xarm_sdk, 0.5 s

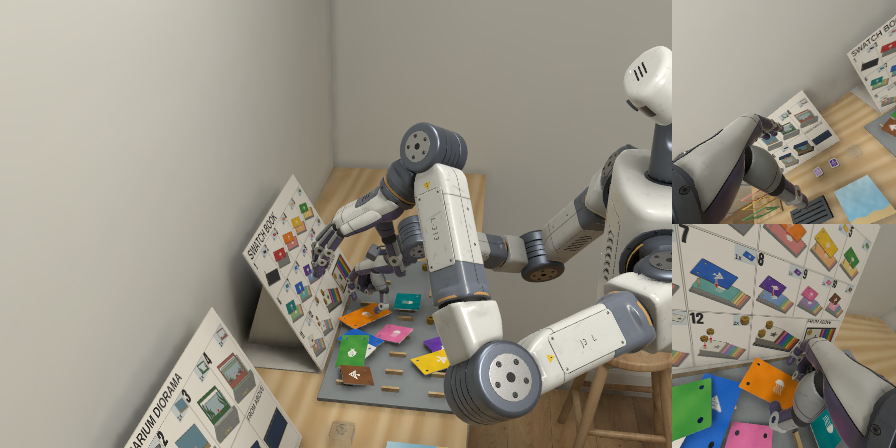R 594 -254 48, 11 14 -98, 78 -63 0, 40, tips 15 9 115, 15 84 116, 7 44 75, -10 40 66, -21 39 60. L 519 247 413, 0 0 -100, -100 0 0, 96, tips 15 12 123, 21 -106 124, 4 -106 125, -13 -107 122, -28 -104 102. Base. Camera 329 1364 1015, 18 -89 -42, -98 -19 -2
right.set_servo_cartesian([594.5, -253.9, 47.9, 180.0, -10.4, 50.9])
right.set_gripper_position(356)
right.move_thumb(15.1, 9.0, 115.2)
right.move_index(14.8, 84.3, 116.4)
right.move_middle(6.5, 44.0, 74.5)
right.move_ring(-9.8, 40.2, 66.0)
right.move_little(-21.3, 39.0, 59.6)
left.set_servo_cartesian([518.5, 247.4, 413.4, -179.9, 0.0, -89.9])
left.set_gripper_position(850)
left.move_thumb(15.0, 12.0, 123.1)
left.move_index(21.1, -105.6, 124.2)
left.move_middle(4.0, -106.2, 125.3)
left.move_ring(-12.6, -106.9, 121.5)
left.move_little(-28.2, -104.4, 102.2)
base.move(0.0, 0.0, 0.0)

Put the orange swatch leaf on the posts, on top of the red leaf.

right.set_servo_cartesian([595.7, -253.9, 20.3, 180.5, -9.8, 50.8])
right.move_thumb(15.0, 8.9, 115.2)
right.move_index(14.7, 84.5, 116.4)
right.move_middle(6.5, 44.0, 74.6)
right.move_ring(-9.9, 40.2, 66.1)
right.move_little(-21.1, 39.1, 59.7)
left.set_servo_cartesian([518.7, 247.4, 413.3, -180.0, 0.0, -89.9])
